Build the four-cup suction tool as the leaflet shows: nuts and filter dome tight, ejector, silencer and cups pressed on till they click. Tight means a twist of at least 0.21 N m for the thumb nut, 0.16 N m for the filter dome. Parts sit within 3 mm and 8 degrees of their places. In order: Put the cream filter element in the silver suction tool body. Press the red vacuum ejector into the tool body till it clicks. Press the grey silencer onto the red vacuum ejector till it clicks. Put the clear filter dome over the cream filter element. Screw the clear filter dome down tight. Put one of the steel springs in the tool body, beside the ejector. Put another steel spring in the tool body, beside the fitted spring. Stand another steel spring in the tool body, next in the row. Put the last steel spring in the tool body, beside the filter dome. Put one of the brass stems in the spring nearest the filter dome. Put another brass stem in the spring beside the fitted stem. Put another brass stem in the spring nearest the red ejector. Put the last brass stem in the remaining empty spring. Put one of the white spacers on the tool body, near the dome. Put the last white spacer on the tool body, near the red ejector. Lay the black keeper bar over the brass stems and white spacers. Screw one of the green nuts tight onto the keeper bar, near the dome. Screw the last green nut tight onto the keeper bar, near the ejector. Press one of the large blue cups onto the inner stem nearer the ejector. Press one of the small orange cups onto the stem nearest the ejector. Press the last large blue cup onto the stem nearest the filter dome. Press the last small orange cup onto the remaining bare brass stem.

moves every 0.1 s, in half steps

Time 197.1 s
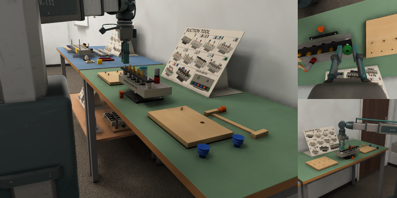C519 R474545510500600500471500596028e465489487

R497516499
R498520501
R500518500
R500514500
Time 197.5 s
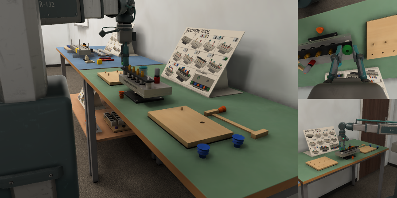C519 R474548510500600500471500596028e465492487

hold
hold
R500504500500544500500
R500504500500588500500
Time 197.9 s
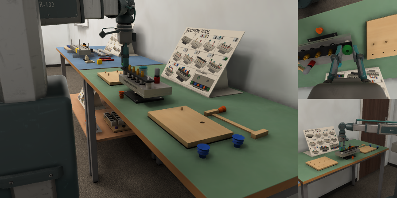C519 R474548510500600500477500597028e465492487

R500504500500620500500
R500504500500628500500
R499504498500630500500
R499504498500632500500
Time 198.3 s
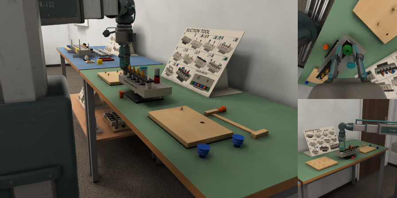C519 R474548510500600500548500588028e465492487

R499504498500632500500
R499504498500632500500
R499504498501632502500
R499504498501632502500
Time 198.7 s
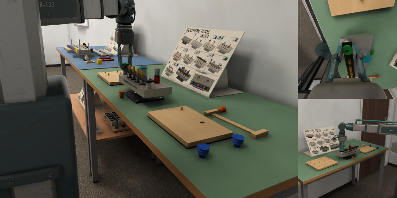C519 R474548510500600500596500527028e465492487

R499504498501630502500
R499504498498630501500
R499504498498632501500
R499504498500632500500
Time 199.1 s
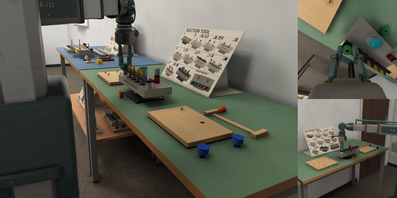C519 R474548510500600500592500460028e465492487

R499504498501632502500
R497504499501630502500
R497504499501632502500
R497504499501632502500
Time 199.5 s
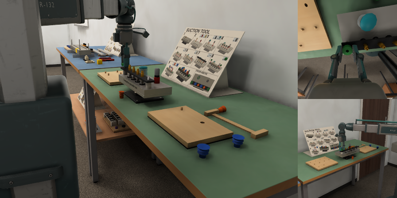C519 R474548510501600500527500404028e465492487

R497504499501632502500
R497504499501630502500
R497504499501630502500
R497504499500632500500
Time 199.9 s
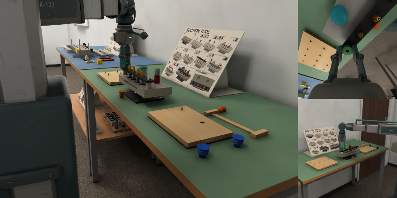C519 R474549510500600500450500413028e465493487

R497504499500632500500
R497504499500632500500
R498504501501632502500
R498504501501624502500
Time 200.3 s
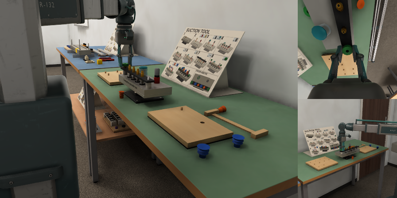C519 R474549510500600500403500474028e465493487

R498504501500588500500
hold
hold
hold
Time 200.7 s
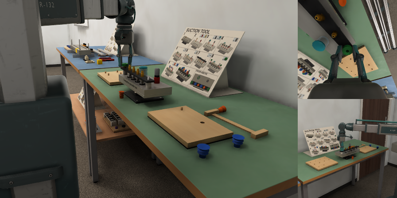C519 R474549510500600500401500512028e465493487

hold
R500500500
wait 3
R500502500500496500510
R498504501500486500509
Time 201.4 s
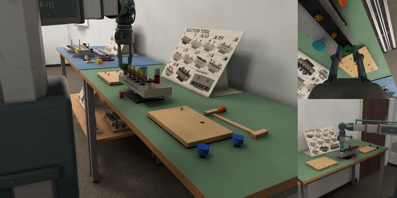C519 R474549510500600500401500511028e465493487

R498504501500450500500
R500502500500410500500
R500500500500380500500
R502500499500368500500
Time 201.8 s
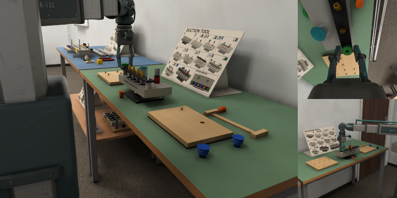C519 R474549510500600500409500459037e465493487

R500500500498366501500
R500500500498366501500
R500500500500366500500
R500500500500366500500
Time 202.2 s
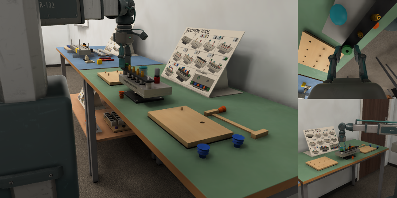C519 R474549510500600500468500405037e465493487

R500500500500366500500
R500498500500366500500
R500498500500364500500
R500498500500364500500
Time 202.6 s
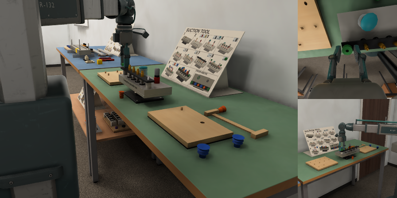C519 R474549510500600500547500412037e465493487

R500500500500366500500
R500500500500366500500
R500500500500366500500
R500500500500366500500
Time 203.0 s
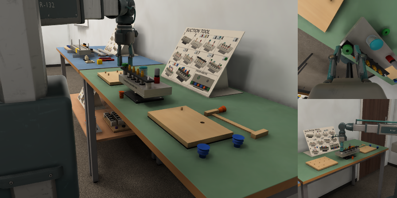C519 R474549510500600500596500474037e465493487

R500500500500366500500
R500500500500364500500
R500500500500364500500
R500500500500366500500
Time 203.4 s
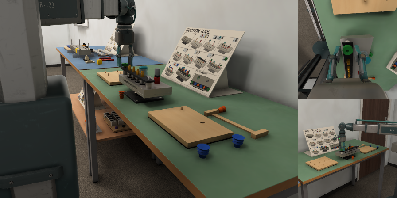C519 R474549510500600500585500553037e465493487

R500500500500366500500
R501498502500366500500
R501498502500366500500
R500500500502366499500
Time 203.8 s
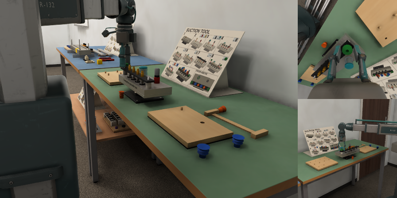C519 R474548510499600500530500595037e465492487

R500500500502364499500
R500500500500364500480
R500500500500366500500
R500500500500380500500
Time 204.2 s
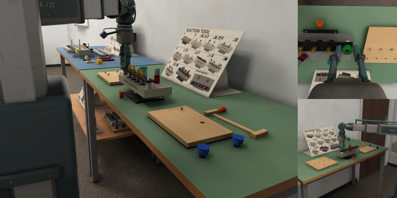C519 R474549510500600500443500582029e465492487

R500500500500456500500
R500500500500542500500
R500500500500606500500
R500500500500628500500
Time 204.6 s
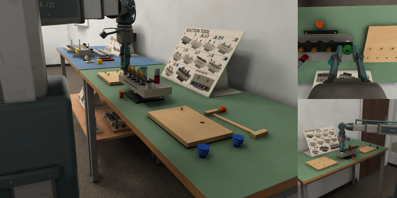C519 R474549510500600500463500593028e465492487

R500500500500634500500
R500500500500634500500
R500500500500634500500
R500500500500634500500
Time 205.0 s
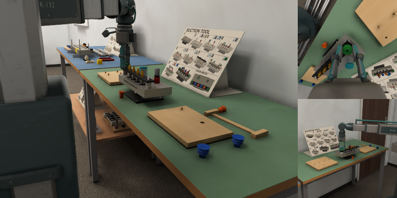C519 R474549510500600500541500591028e465493487

R500500500500636500500
R500500500500636500500
R500500500500636500500
R500500500500634500500
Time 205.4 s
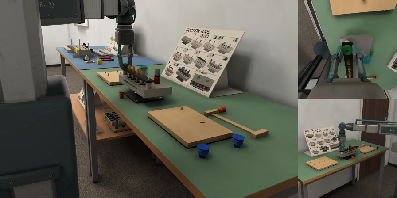C519 R474549510500600500595500532028e465493487

R500500500500634500500
R500500500500634500500
R500500500500636500500
R500500500500636500500
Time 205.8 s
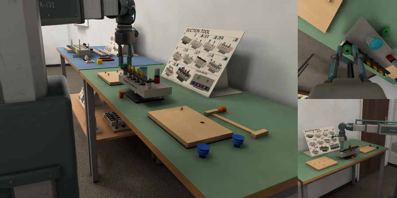C519 R474549510500600500588500452028e465493487

R500500500500634500500
R500500500500634500500
R500500500500634500500
R500500500500636500500
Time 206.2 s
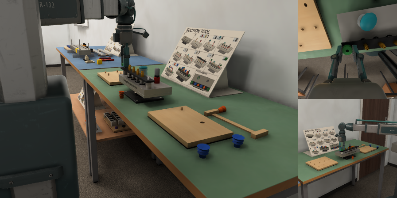C519 R474549510500600500526500403028e465493487

R500500500500636500500
R500500500500634500500
R500500500500634500500
R500500500500634500500
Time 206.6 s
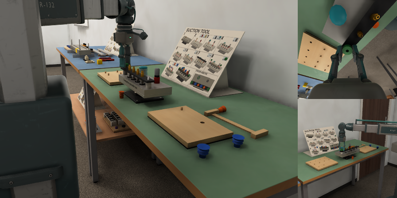C519 R474549510500600500447500415028e465493487

R500500500500636500500
R500500500500636500500
R500500500500634500500
R500500500500626500500
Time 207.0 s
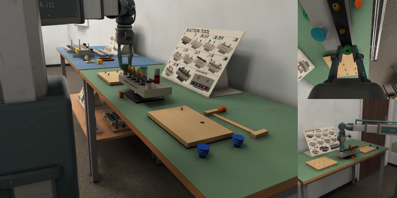C519 R474549510500600500402500480028e465493487

R500500500500590500500
hold
hold
hold
